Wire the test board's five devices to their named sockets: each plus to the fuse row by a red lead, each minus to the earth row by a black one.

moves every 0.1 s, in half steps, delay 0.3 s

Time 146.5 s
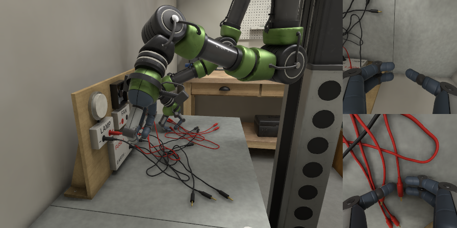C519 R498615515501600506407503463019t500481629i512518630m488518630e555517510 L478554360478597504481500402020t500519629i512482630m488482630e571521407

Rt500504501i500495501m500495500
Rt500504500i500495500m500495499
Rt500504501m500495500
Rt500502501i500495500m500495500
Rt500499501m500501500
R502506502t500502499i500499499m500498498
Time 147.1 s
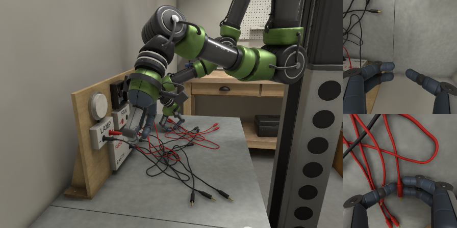C519 R498615515501600506407503463008t500486629i512512630m488511631e555516510 L478554359478597505481500402020t500519629i512482630m488482630e570521407

Rt500507496i500497497m500495496
Rt500510494i500495497m500492496
Ri500494497m500492496
hold
R504502501
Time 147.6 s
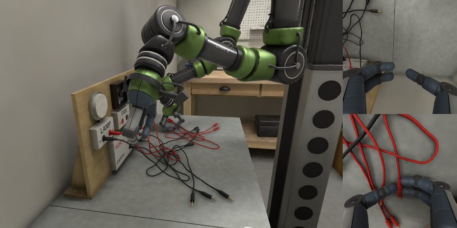C519 R497615515501600506407503463005t500488628i512510629m488510630e555516510 L478554359478597504481500402020t500519629i512482630m488482630e570521407

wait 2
R504500501
R504488501
R504474501500498502500
R504454497496490511500
R507438493492476522500
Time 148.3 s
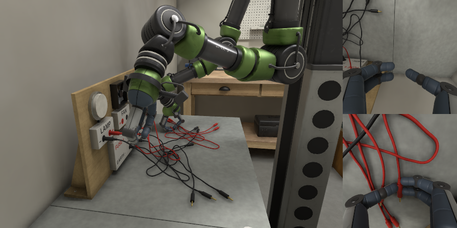C519 R498615515501600506407503463004t500489627i512510629m488510630e555517510 L478554359478597504481500402020t500519629i512482630m488482630e571521407

R510426480482460534500
R510420466476448543500
R500424447469440549500
R489434435465436550500
R475448423460434546500
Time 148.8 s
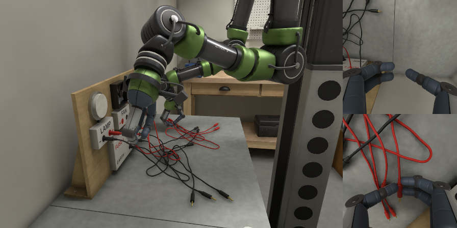C519 R498605513488599499413489451004t500489627i512510630m488510630e574521511 L478554360478597505481500402020t500519629i512482630m488482630e571521407

R466458419455434543500
R458466419451436540500
R454472419448436535500
R448480420444436529500
R442486423444438525500
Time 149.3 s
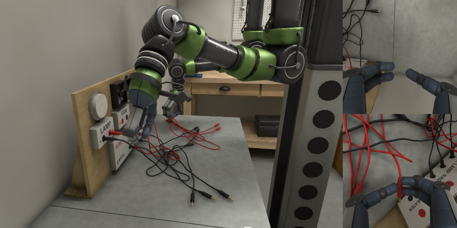C519 R494593498466586463451450428004t500489627i512510630m488510630e589521512 L478554360478597504481500402020t500519629i512482630m488482630e570521407

R438496432453450519500
R440504444466464513500
R447510457481480508500
R459512469491490504500
R476508482
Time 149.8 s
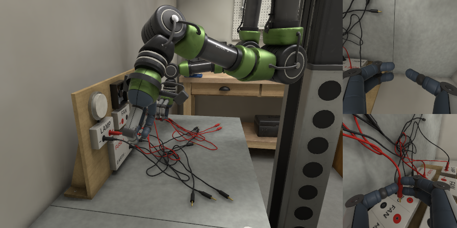C519 R482590481476559423491420441004t500489627i512510630m488510630e576521512 L478554360478597504481500402020t500519629i512482630m488482630e570521407

hold
R498500498
hold
hold
hold
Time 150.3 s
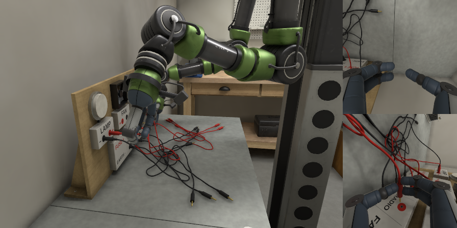C519 R476591476480554418497416446004t500489627i512510630m488510630e568520512 L478554360478597504481500402020t500519629i512482630m488482630e571521407

R500498502
R496494503
R493492505
R491490506
R491492506502498500500
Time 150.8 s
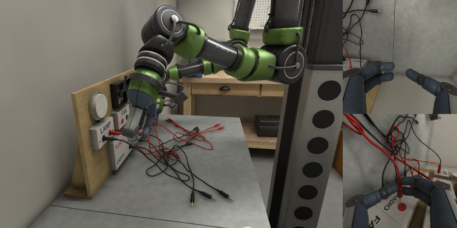C519 R475591476480554418497416445004t500489627i512510630m488510630e568520512 L478554360478597504481500402020t500519629i512482630m488482630e571521407

R489496504
R488500500
R489502498500502500500
R491502496
R491502496498504502500
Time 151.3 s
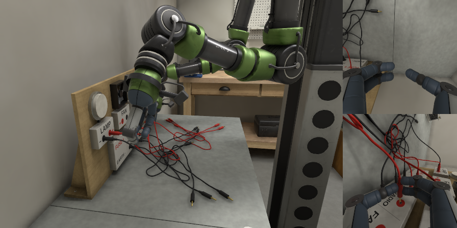C519 R473590477481555418497417445004t500489627i512510630m488510630e566519512 L478554360478597504481500402020t500519629i512482630m488482630e571521407

R491502496
R493500497501504504500
R492500500
R492500502501504504500
R492500502
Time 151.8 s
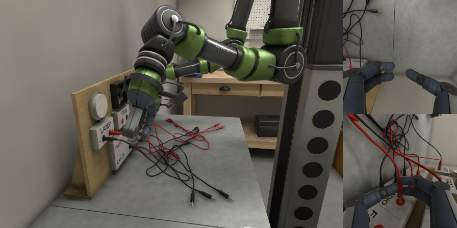C519 R471591476479554419497416445004t500489627i512510630m488510630e564519512 L478554360478597504481500402020t500519629i512482630m488482630e571521407

R492500502500504502500
R492500502500504502500
R502498502500500500500
hold
hold
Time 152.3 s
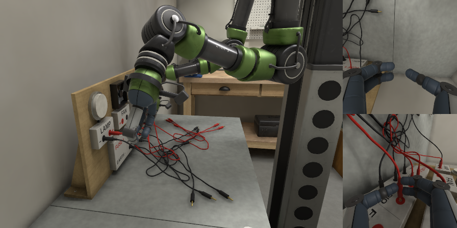C519 R470591476476554419497417445004t500489627i512510630m488510630e564519512 L478554360478597504481500402020t500519629i512482630m488482630e571521407

hold
hold
R502498500
R500498500t500511493i500491495m500489494
R496498503500502502500t500515490i500488493m500486492
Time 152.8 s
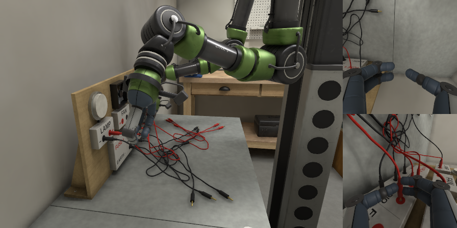C519 R470591476476554419497417445004t500489627i512510630m488510630e565519512 L478554360478598504481500402020t500519629i512482630m488482630e570521407

R493496505498506502500
R489496506499508504500
R485494505499508506500
R485496505501508506500
R485496505501508506500t500512492i500490494m500487492
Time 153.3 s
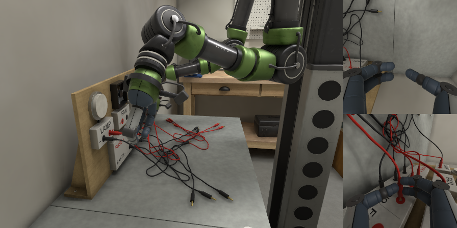C519 R469591477475554420497417445003t500490626i512509629m488510631e565519512 L478554360478597504481500402020t500519629i512482630m488482630e571521407

R483496505501510506500t500509495i500491496m500489494
R480496504501508506500t500507497i500493497m500491495
R476496505t500504499i500495498m500493496
R476496505t500502500i500497498m500495497
R476498505
